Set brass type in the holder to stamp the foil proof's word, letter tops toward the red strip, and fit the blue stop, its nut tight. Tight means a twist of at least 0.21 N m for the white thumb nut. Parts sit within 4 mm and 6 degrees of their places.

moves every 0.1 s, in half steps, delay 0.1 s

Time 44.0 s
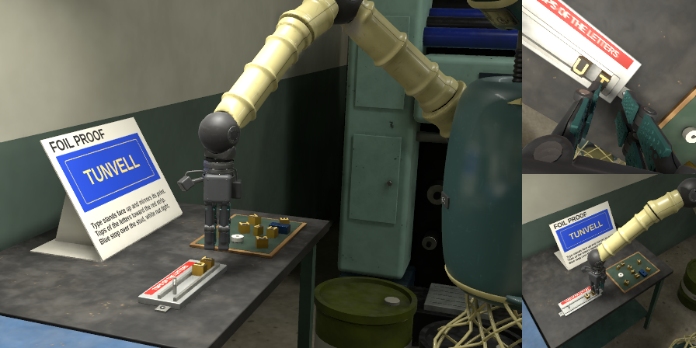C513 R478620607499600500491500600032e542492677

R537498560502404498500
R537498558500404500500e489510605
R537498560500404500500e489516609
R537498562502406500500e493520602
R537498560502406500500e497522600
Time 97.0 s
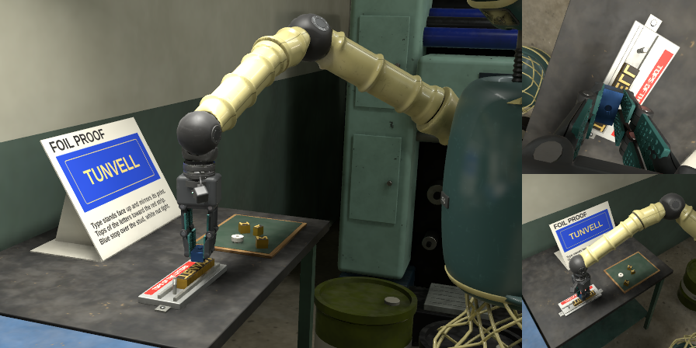C513 R468617580501600500402501520026e526516676

R460506428498516502500e498546424
R474508455e500534452
R487504481e501516478
R496500496e500504494
Re500498502
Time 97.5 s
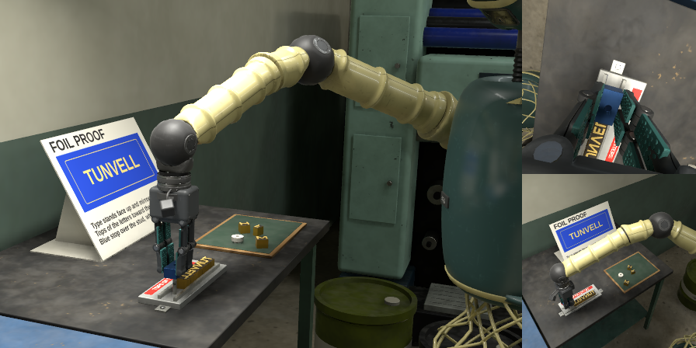C513 R459619563501600500405500532026e526527657

hold
hold
hold
R500498502
hold
hold
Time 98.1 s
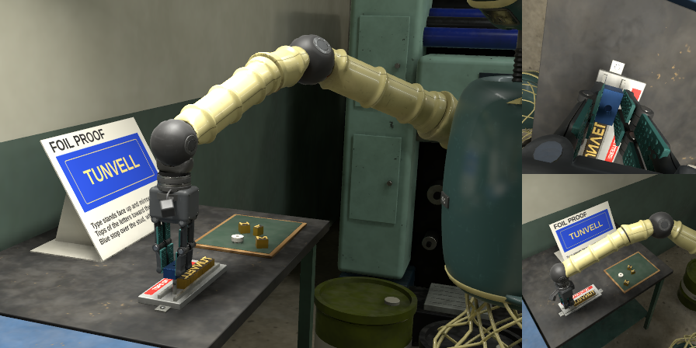C513 R459619563500600500405500532026e526526657

R500498500
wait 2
R500500500
R500506502
R498508502
R500510502
R500510500
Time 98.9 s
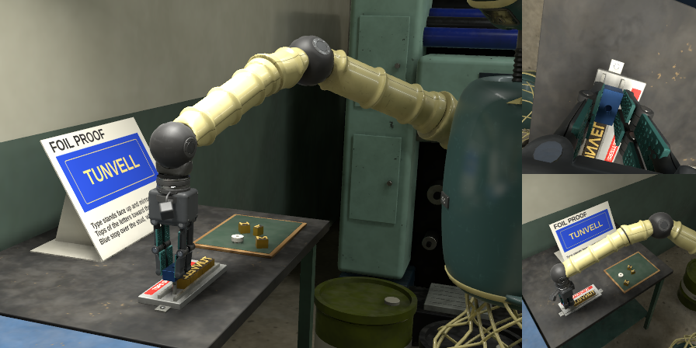C513 R458620564500600500405500532026e525527657

R500510500
R500508500
R502510500
R502510500
R500510500
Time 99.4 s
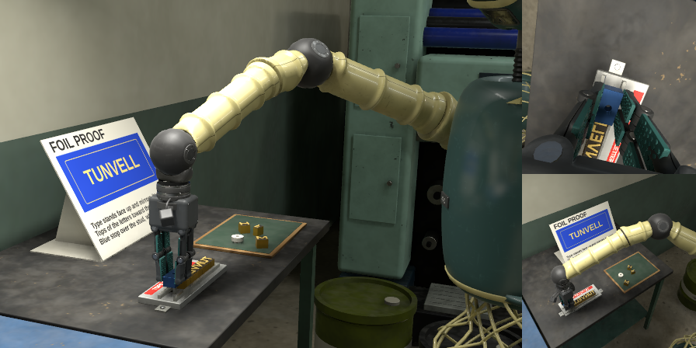C513 R459624564500600500405500532026e525528657

R500508500
R500508500
R500508500
R500510500
R500510500
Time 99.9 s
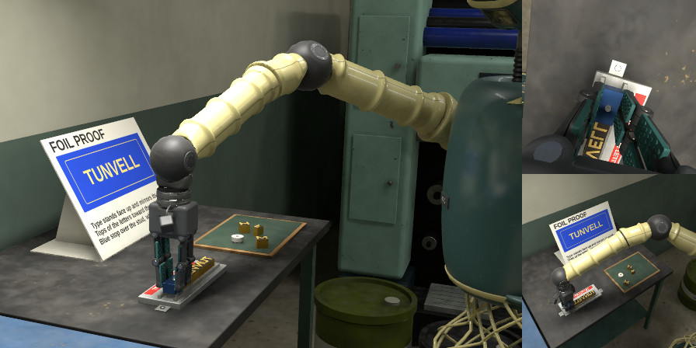C513 R459627563500600500405500532026e524530656

R500508502
R500508502
R500508500
hold
hold
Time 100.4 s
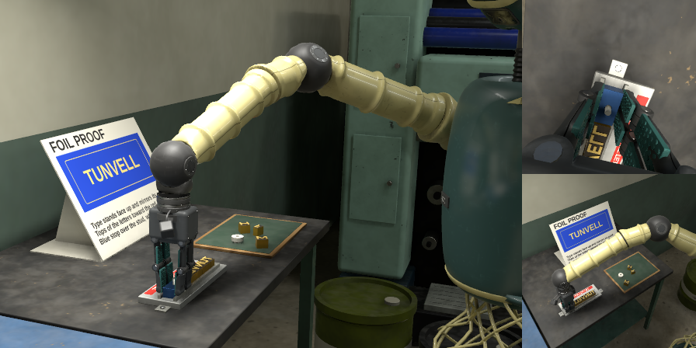C513 R459629564500600500405500533026e524531656

R500498500500500500500
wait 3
R500500500500500500515
R500500500500500500507
hold
hold
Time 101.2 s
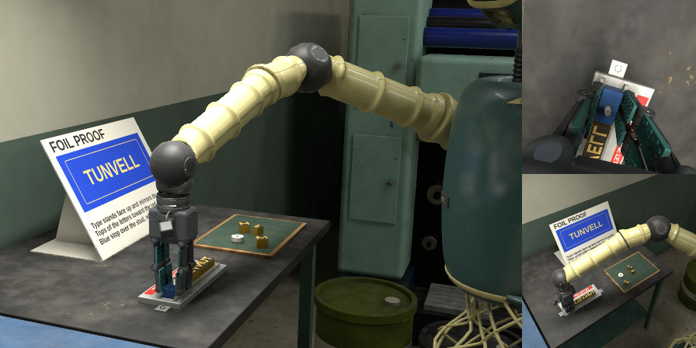C513 R458629564500600500405500533034e524531656

R500496500
R502480502
R505464512500498500500
R514460541500490500500
R526466573500478500505
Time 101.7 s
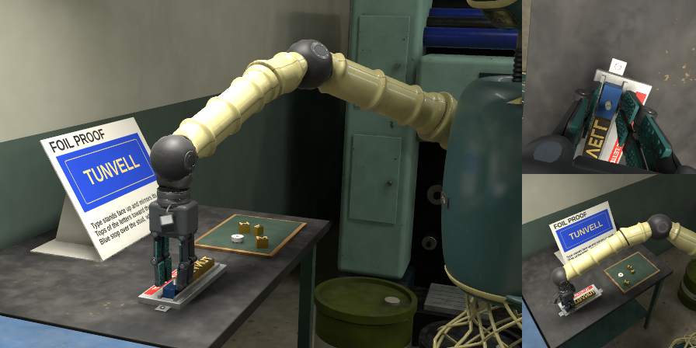C513 R459625565500600500405500532033e525528657

R531478599500452500500e495452608
R535490610500426500500e490468629
R536496614500412500500e490480633
R535498612500406500500e494490630
R537498612502402498500e498500630
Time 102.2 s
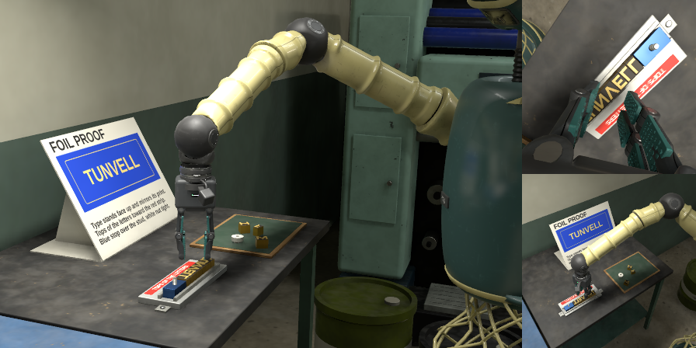C513 R467620591499600500402499480038e524516687

R537500610502404498500e502508628
R535500610502404500500e508512630
R535500612502402500500e514516627
R535498612502404498500e520520625
R535500612502408498500e524524623
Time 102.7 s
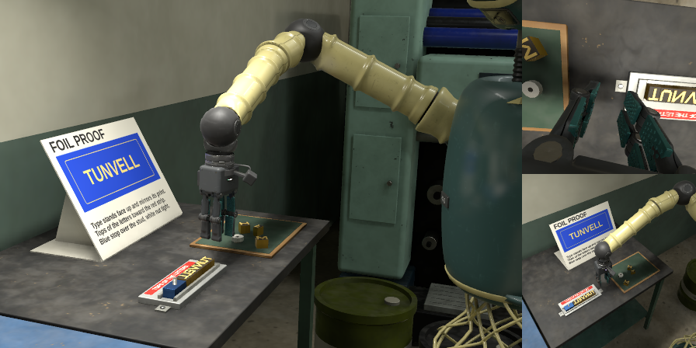C513 R477619621499600500457499410038e526517723

R535506608502424500500e530524615
R533514599502446500500e531520597
R523524571502470498500e521518565
R512526539502486498500e510516534
R505518516
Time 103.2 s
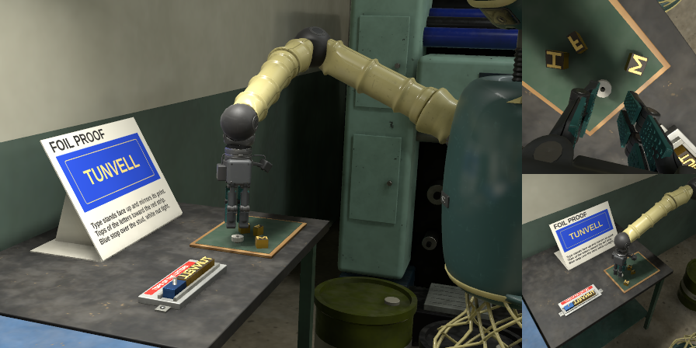C513 R485622648499600500517500401038e533523751

hold
hold
hold
hold
hold
R502500498
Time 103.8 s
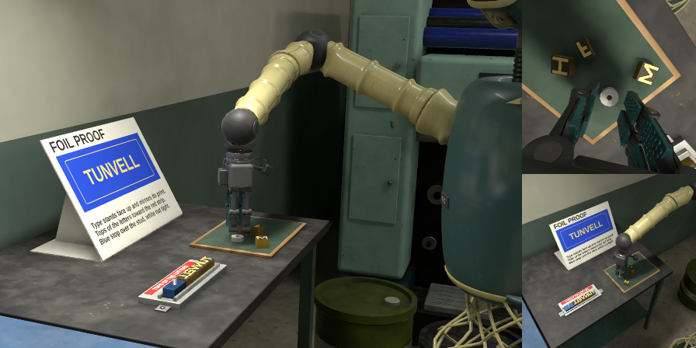C513 R486624650500600500519500402038e533524753

hold
R500500498
hold
hold
R500510500
R500520500
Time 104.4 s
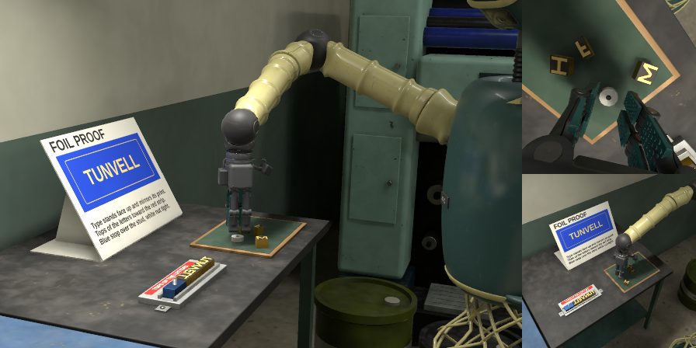C513 R486624650500600500519500402038e533524752

R500526500
R500524500
R500518500
R500514500
R500508500
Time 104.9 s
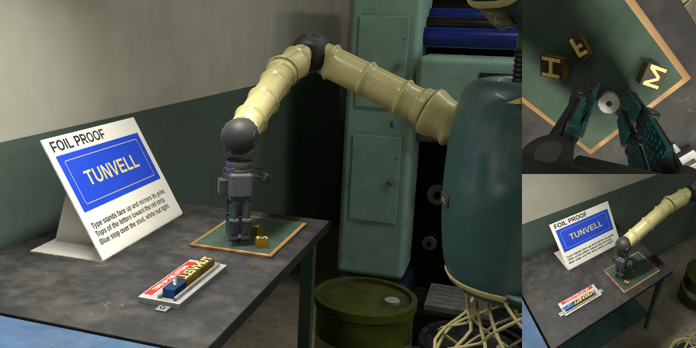C513 R486630650500600500519500402038e532526751

R500504498500500500478
hold
R502500500
hold
hold
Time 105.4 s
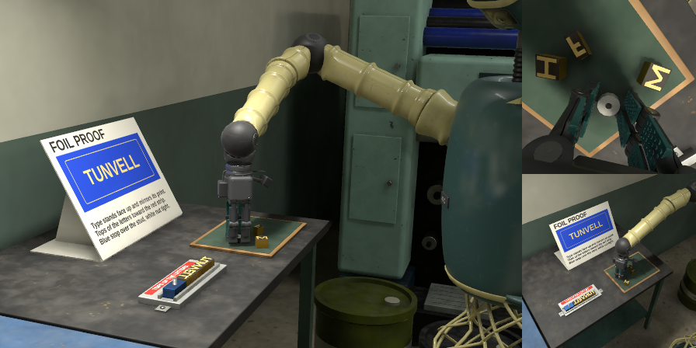C513 R486631650500600500519500402038e531527751

hold
hold
hold
R500496500
R500480500
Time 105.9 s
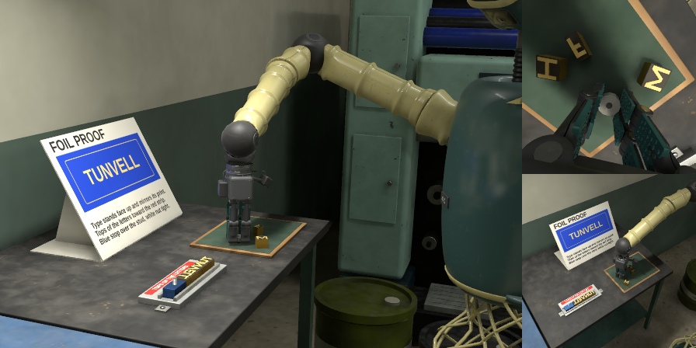C513 R486631650500600500519500402025e531527751

R500462494e506490504
R493456472
R481460445500498500500
R472472415500494500500
R467484393500490500500e461504408
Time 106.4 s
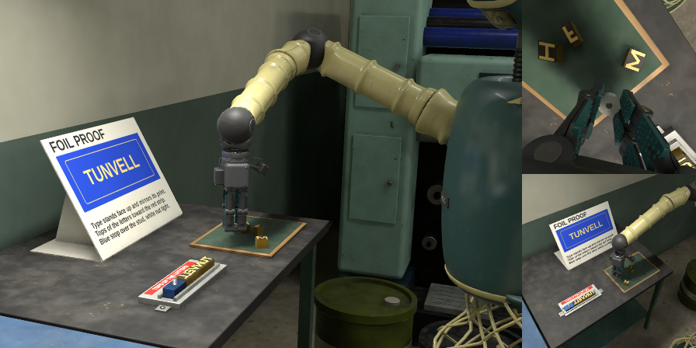C513 R483622642500600500520500402025e531523747

R467492387500486500500e457518400
R464494386500482502500e461520398
R464494384498482502500e467518395
R464496384498482502500e471522391
R462496384498482502500e477524391
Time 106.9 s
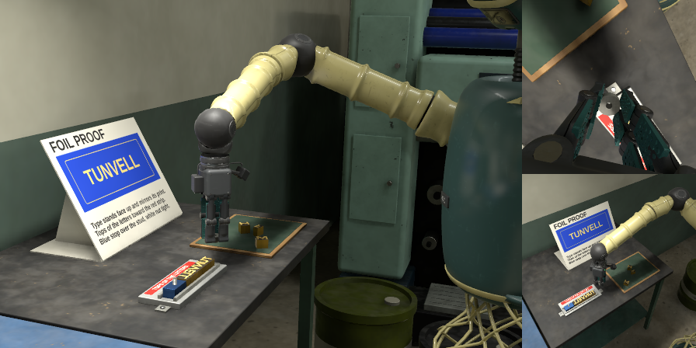C513 R473619610501600501534500406025e520527719

R462496384498482502500e481528389
R464496386500482502500e487532389
R464496386500484502500e492534384
R465498392498488502500e499532388
R467500403498490502500e503534398
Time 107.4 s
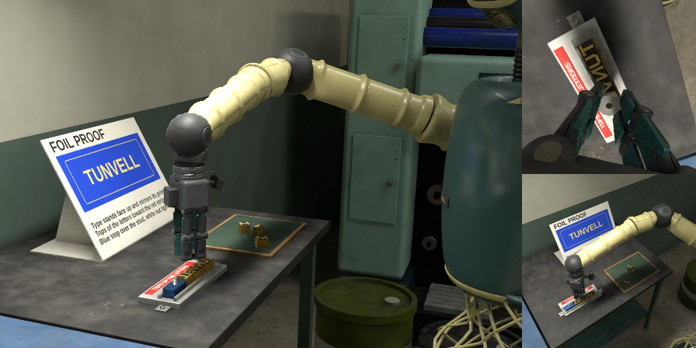C513 R463618578501600501549500413025e516536687

R477506429e504530422
R484510455e503522446
R491506478
hold
hold
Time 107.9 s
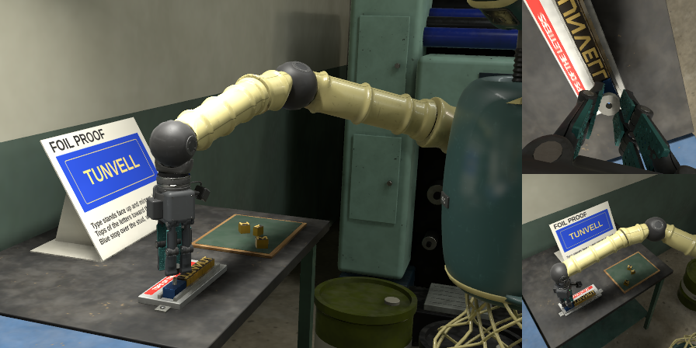C513 R459619564500600500552500414025e517543667

hold
hold
R500504502
R502508502
R502512502500498500500
R500512500
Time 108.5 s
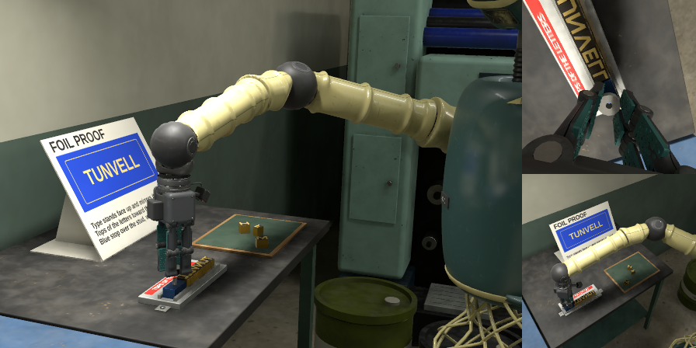C513 R459620564500600500552500414025e517543668

R500510500
R500510500
R500514500
R500512500
R500506502
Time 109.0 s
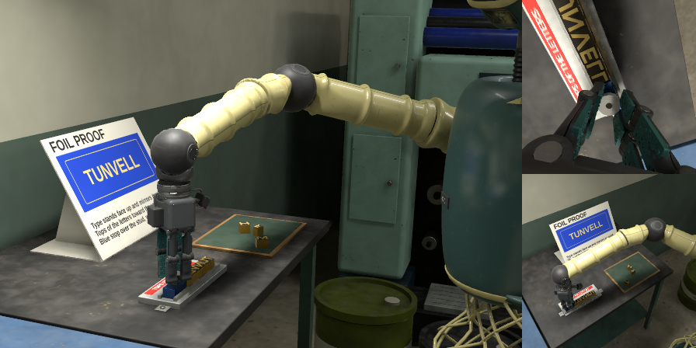C513 R459624564500600500553500415025e516544668

R500500500
hold
hold
R500500502
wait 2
R500500502502544500500e510478490
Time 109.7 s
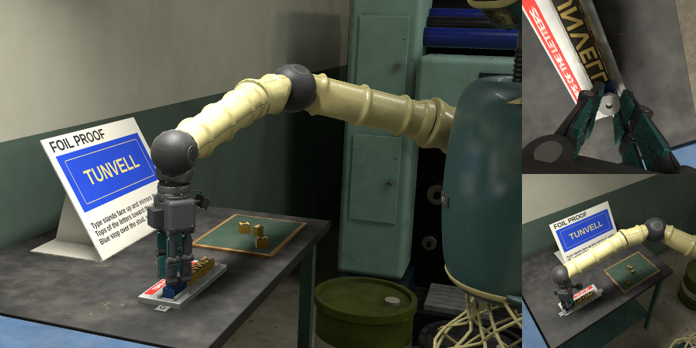C513 R459624564500600500553500415025e516544668

R500500502502590500500
R500500502502604500500
R500500502500606500500e509474486
R500500502500604500500
R500500502502604500500
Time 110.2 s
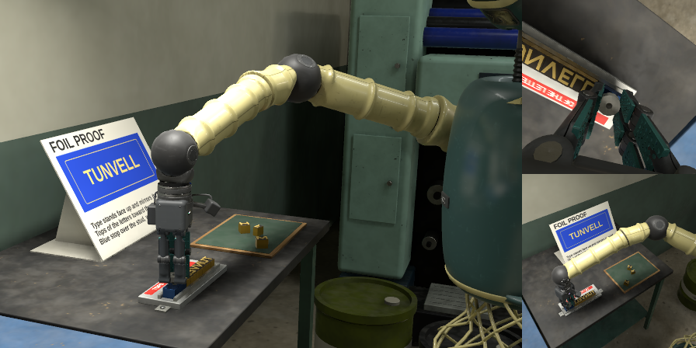C513 R459624564500600500482500402025e519538665

R500500500502604498500e513480483
R500500500500604498500
R500500500500604500500
R500500500502608500500e517476477
R500500500502608498500
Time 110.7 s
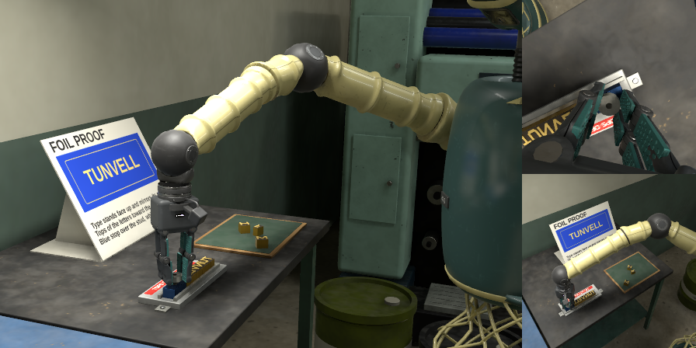C513 R459624564500600499407500462025e523530660

R500500500500608498500
R500500500500608500500
R500500500502608500500e521478471
R500500500502610498500
R500502500500610500500
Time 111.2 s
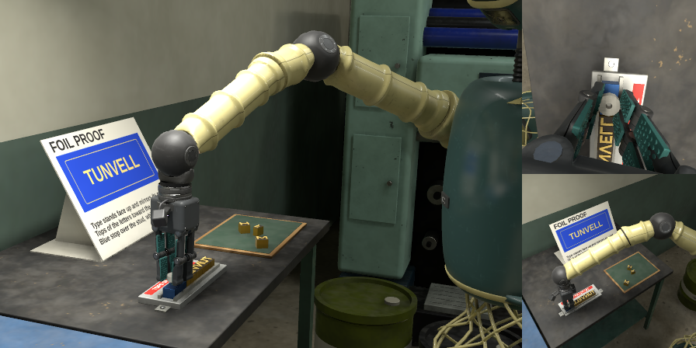C513 R459624564500600500428500569025e530523651

R500502500500612500500
R500502500500604500500
R500502500500592500500e517488477
R500502500500586500500e504498494
R500502500500584500500e500500500
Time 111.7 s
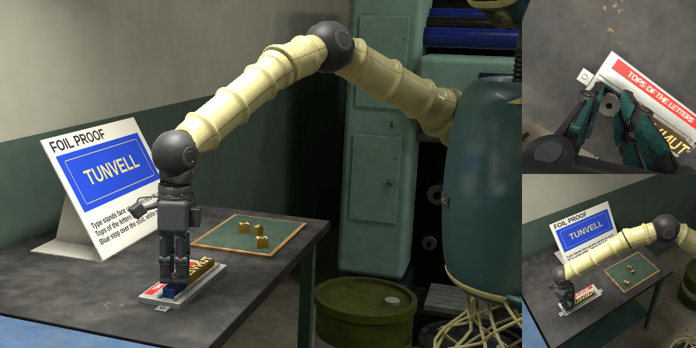C513 R459624564500600500509500600025e535518644

R500502500500584498500e500502500
R500502500500584498500e500502502
R500502500500584500500e498502504
R500502500500584500500e502500498
R500502500500584500500e500500500
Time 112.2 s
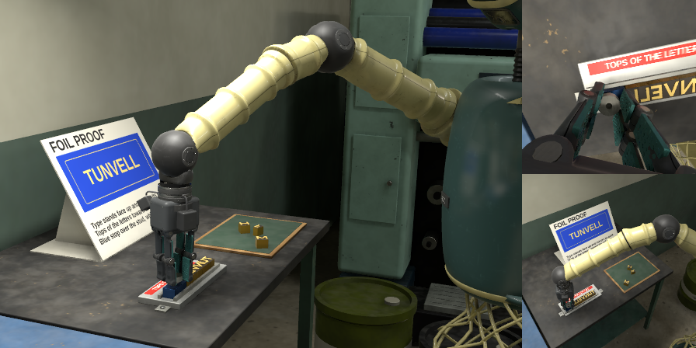C513 R459624564500600500583500555025e535518644

R500502500500584500500e496502504
R500502500500582500500e494504508
R500502500500572500500e493506512
R500502500498556498514
R500502500498530500512
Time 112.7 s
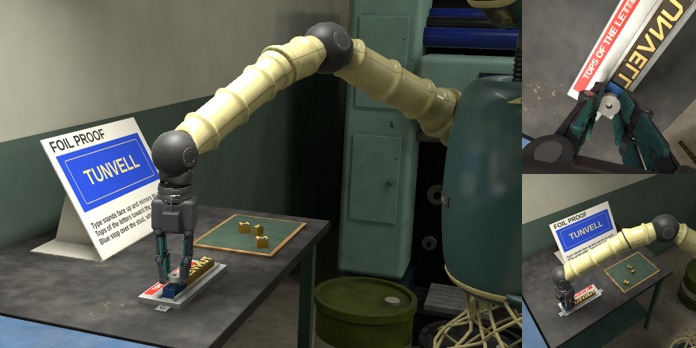C513 R459624564500600501599501489025e534519645

R500500500500510500500
hold
hold
hold
hold
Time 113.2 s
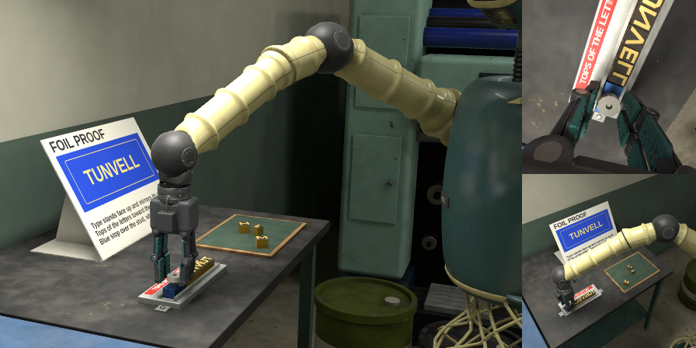C513 R459624564500600500597500475037e534519645

R502500500500452500500e489508519
R500500500500404502500
R498500502500390500500e472524537
R502500500500388500500
R500500500500390500500e476524533
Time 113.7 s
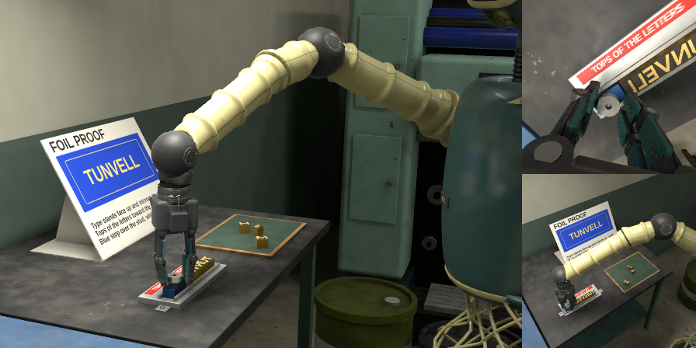C513 R459624564500600501591500542037e530522650

R500500500500392500500
R500498500500394500500e479526527
R500500500500394500500
R500500500500396500500e479532527
R502500498500394502500e477536529
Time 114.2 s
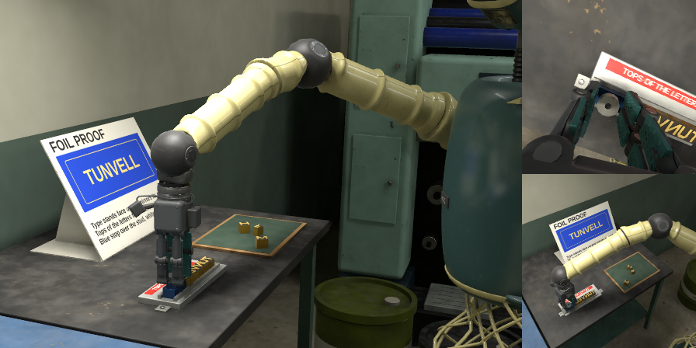C513 R459624564500600500510500600037e524529658

R500500500500394502500
R500500500500394500500e485528519
R500500500500396500500
R500500500500396500500e489526519
R502500500500398500500
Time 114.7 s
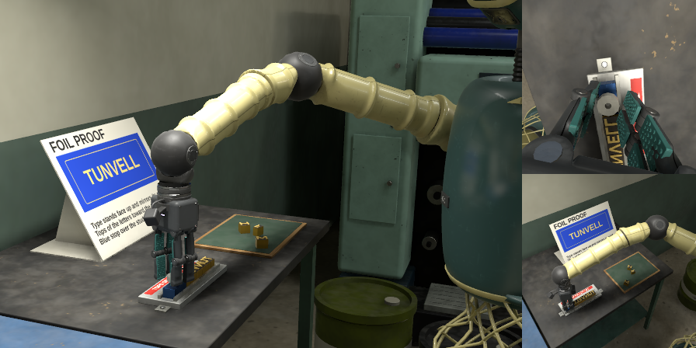C513 R459624564500600500415500552037e519538665

R500500500500400502500e491522512
R500500500500398502500
R500500500500398500500e490526510
R500500500500400500500
R502502500500400502500e492520508
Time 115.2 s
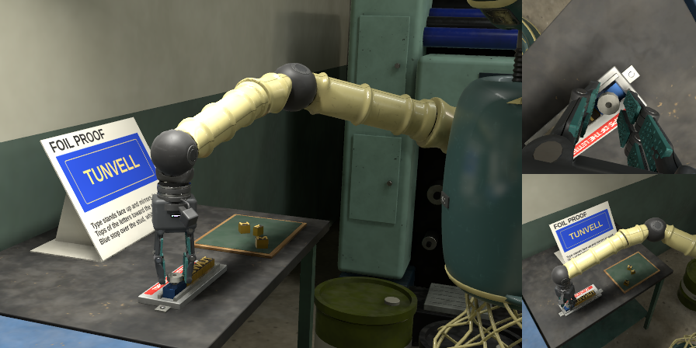C513 R459624564500600500405500468037e517544667

R502500500500398502500
R500500500500398502500e494518508
R500500500500398500500
R500500502502400500500e494522504
R500498500500398502500
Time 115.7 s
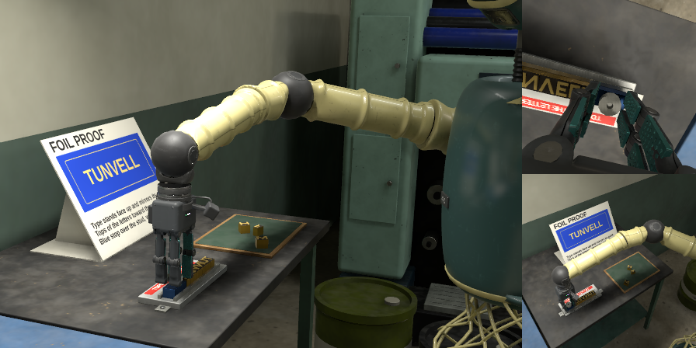C513 R459624564500600500474500403037e515549669

R500500500500406502500
R500500500500424500500e496516502
R500500500500444500500
R500500500500462500500
R502498500500478500481
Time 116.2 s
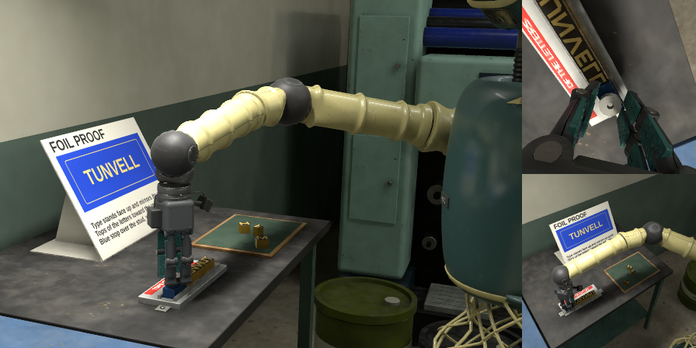C513 R459624564500600500545500411037e514553671

hold
R500500500500498500500
hold
hold
hold
R498500502500502500490
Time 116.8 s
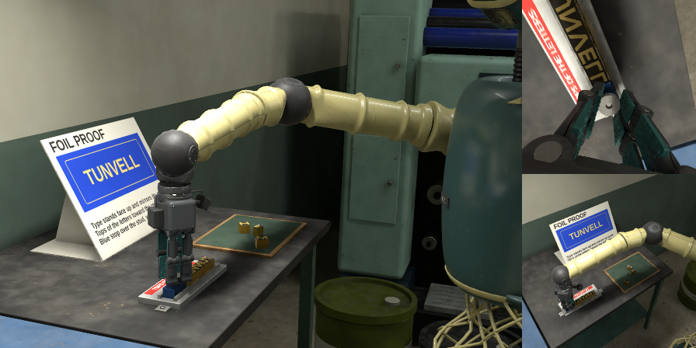C513 R459624564500600500551500414025e514553670

hold
hold
R498500502500542500500
R498502502500586500500
R498502502502600500500
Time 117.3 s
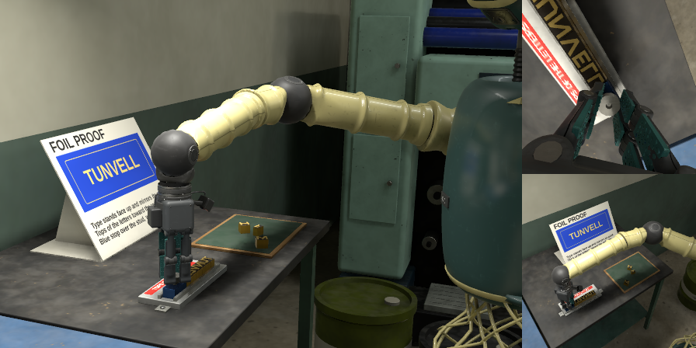C513 R459624564500600500531500405025e514552670

R498502502502602500500
R498502502500602500500e504484494
R498502502500602500500
R498502502500604498500
R500502502500606500500e506480492
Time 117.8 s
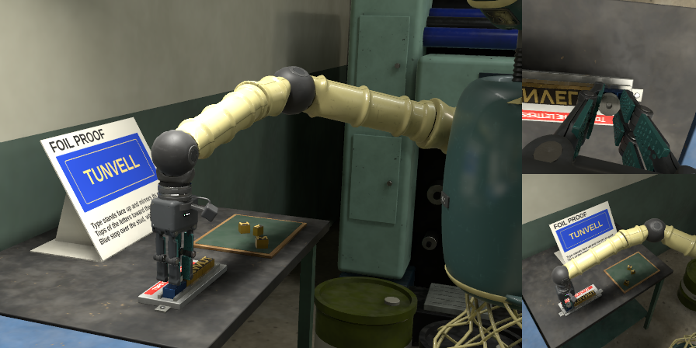C513 R459624564500600500440500420025e516546668

R500502502502606500500
R500502502502604498500e509480488
R500502502502606498500
R500502502500608498500e509478486
R500502502500608498500
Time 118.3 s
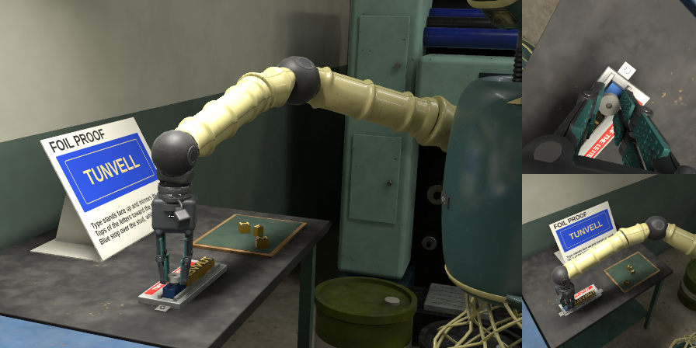C513 R459624564500600500400500508025e518539665

R500502502502606498500e511480485
R500502502502606498500
R500502500500606498500
R500502500500606500500e515476481
R500502500500606500500
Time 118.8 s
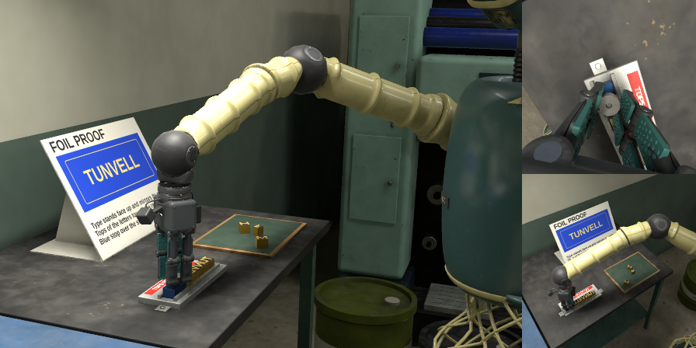C513 R459624564500600500454500589025e522533661

R500502500500606498500e515478479
R500502500500606498500
R500502500500608498500e519476475
R500502500500608500500
R500502500500610500500e523476471
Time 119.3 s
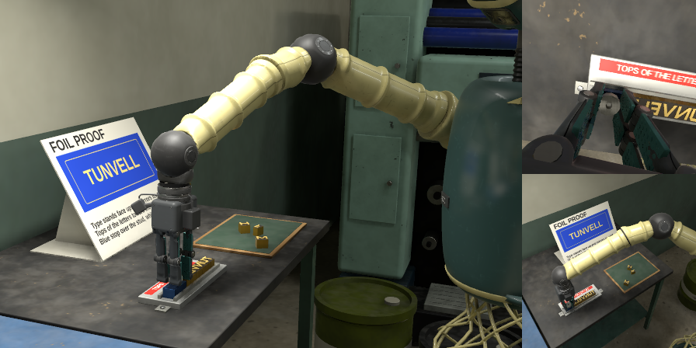C513 R459624564500600500552500585025e526526655

R500502500500612500500
R500502500500610500500e523480469
R500502500502590498500e511492481
R500502500500566498515
R500502500500538500512
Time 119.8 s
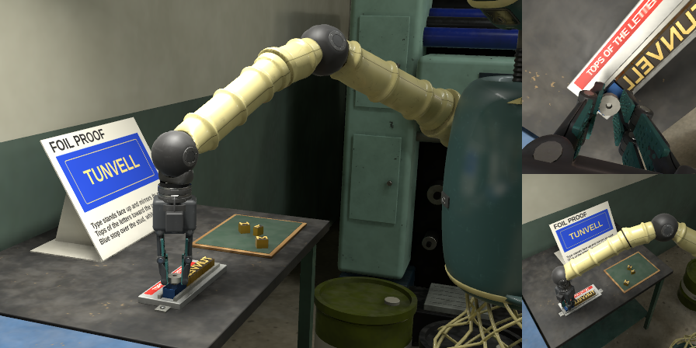C513 R459624564500600500600500506025e532520648

hold
R502500500500502500500
hold
hold
hold
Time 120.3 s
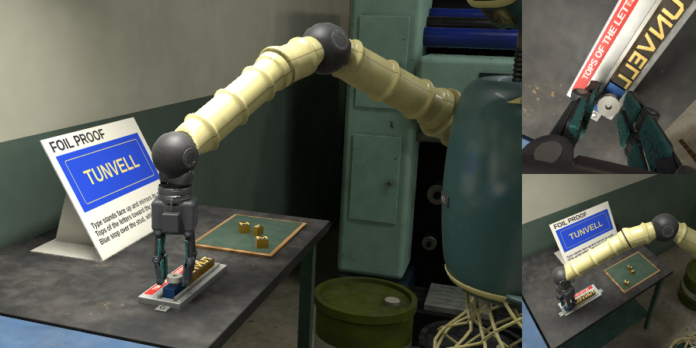C513 R459624564500600500600500494037e533519647

R500500500500452500500e477520529
R500500500500406500500e460538550
R496500502500394500500
R500498500500392500500e475528531
R502498498500392502500
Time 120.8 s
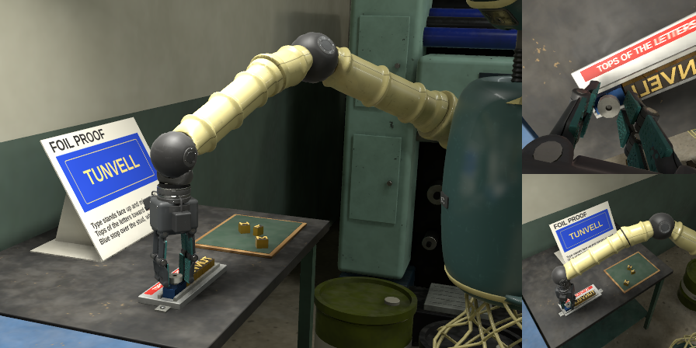C513 R459624565500600500582500557037e528525654

R500500500500394502500e479528525
R500500502500392500500
R500502500500394500500e483528521
R500500500500394502500
R502500500500396502500e483526517
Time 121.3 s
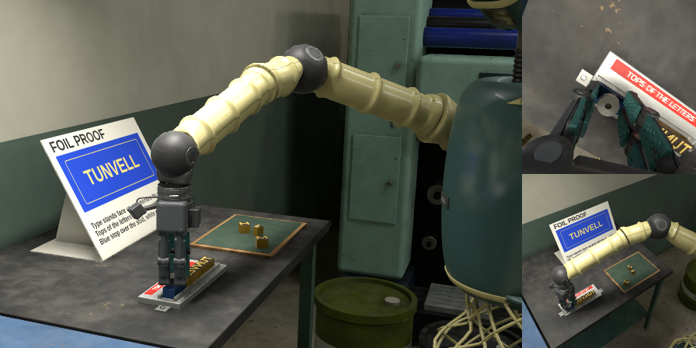C513 R459624564500600500493500600037e522532661

R500500500500398500500
R500500500502396500500e487530513
R500500500500396502500
R500500500500398502500
R500498500500398500500e490524510
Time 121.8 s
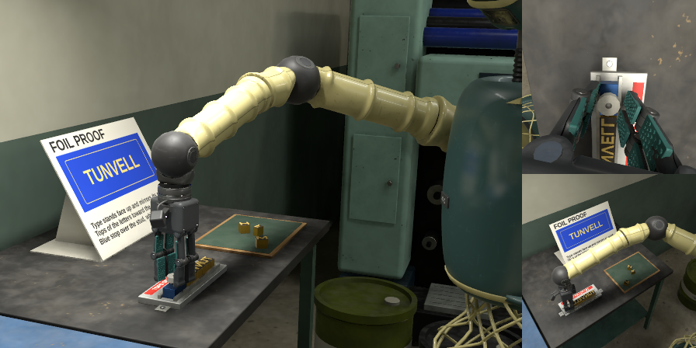C513 R459624564500600500412500548037e518539665

R502500500500398500500
R500502500500398502500e490524510
R500500500500398502500
R502500500500398500500e492522506
R500498500500398500500
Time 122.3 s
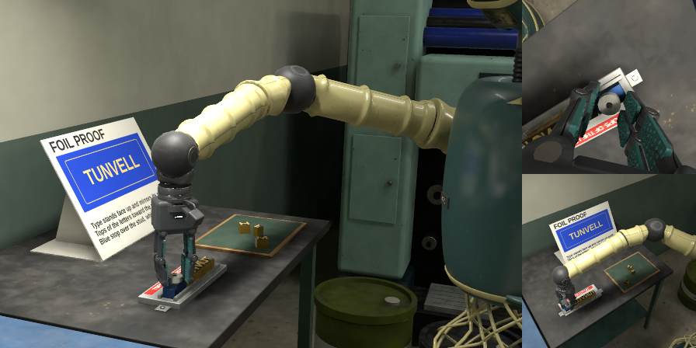C513 R459624564500600500412500453037e516545668

R500502500500396502500e494518508
R500500500500398502500
R500500500500400502500e494518504
R500498500500398500500
R500502502502402500500e496520504
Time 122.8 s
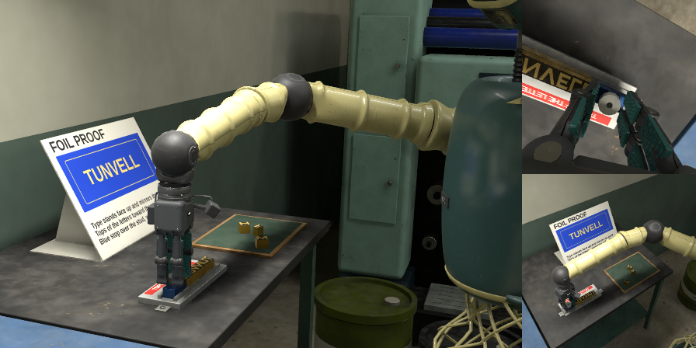C513 R459624564500600500491500400037e515550670

R500500500500420502500
R500500500500440502500
R500498500500460500500e498508500
R502500498500476500500
hold
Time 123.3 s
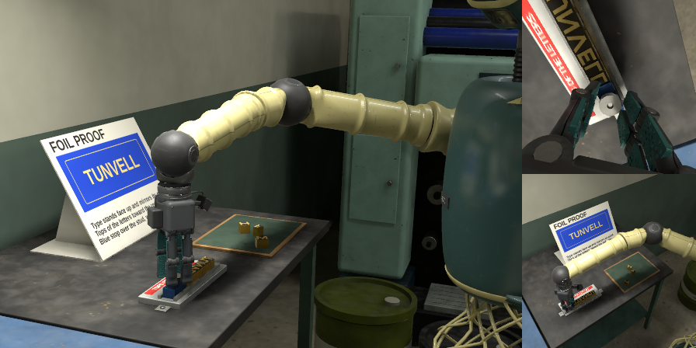C513 R459624564500600500549500413037e514553671

hold
R500498500500500500481
hold
hold
hold
